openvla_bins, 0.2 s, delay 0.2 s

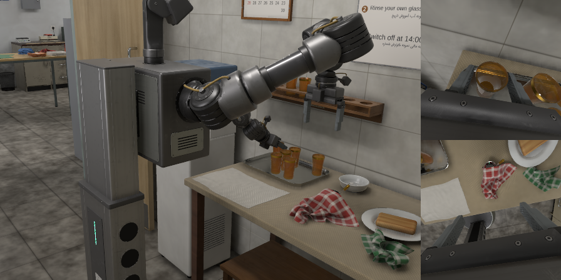R 363 -56 1345, -2 95 31, 64 25 -73, 110. L 321 28 1940, 64 35 68, 63 25 -73, 64. Base. Camera 689, 2 -95 -31

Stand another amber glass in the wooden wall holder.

128 128 128 128 128 128 255 128 128 128 128 128 128 139 128 128 128
